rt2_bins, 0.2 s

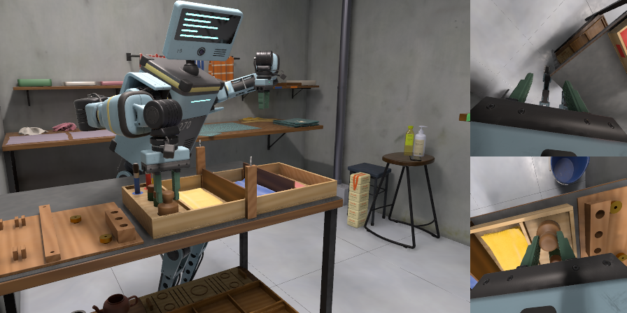R 428 -658 89, 0 0 -100, -59 -81 0, 33. L 402 165 257, 0 0 -100, -2 -100 0, 60. Base. Camera 927 -1371 377, -39 90 -21, 92 40 -1

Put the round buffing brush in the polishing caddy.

0 128 128 121 128 128 128 189 128 128 128 128 128 128 116 128 128 128
